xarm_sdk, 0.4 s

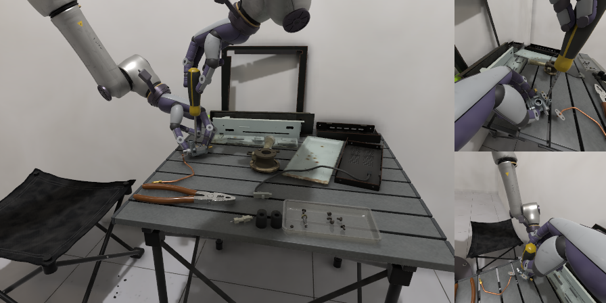R 576 21 185, -35 16 -92, 21 97 9, 19, tips 13 32 137, 24 68 138, 5 67 137, -11 28 71. L 602 62 23, -30 -55 -78, -88 48 0, 31, tips 17 -29 136, 24 -73 137, 6 -79 137, -11 -28 70. Camera 145 -487 320, 66 63 -40, 69 -72 -1
right.set_servo_cartesian([576.1, 21.0, 185.4, 174.4, -22.1, 170.0])
right.set_gripper_position(154)
right.move_thumb(12.9, 32.3, 136.5)
right.move_index(24.0, 68.3, 138.4)
right.move_middle(5.5, 67.4, 136.9)
right.move_ring(-11.0, 28.0, 70.6)
left.set_servo_cartesian([601.5, 62.1, 23.0, 179.8, -38.6, -118.4])
left.set_gripper_position(246)
left.move_thumb(17.0, -28.8, 136.4)
left.move_index(24.5, -73.1, 136.8)
left.move_middle(5.5, -78.6, 137.2)
left.move_ring(-11.0, -28.0, 70.4)

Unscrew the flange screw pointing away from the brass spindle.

right.set_servo_cartesian([576.5, 20.8, 187.7, 174.3, -22.0, 170.1])
right.set_gripper_position(36)
right.move_thumb(12.5, 48.0, 131.9)
right.move_index(24.0, 62.1, 136.7)
right.move_middle(5.5, 58.1, 133.1)
right.move_ring(-11.0, 28.0, 70.9)
left.set_servo_cartesian([599.5, 61.0, 18.3, 179.7, -38.5, -118.5])
left.set_gripper_position(123)
left.move_thumb(13.1, -48.0, 130.8)
left.move_index(25.5, -70.1, 135.8)
left.move_middle(4.5, -62.6, 131.2)
left.move_ring(-11.0, -28.5, 70.6)
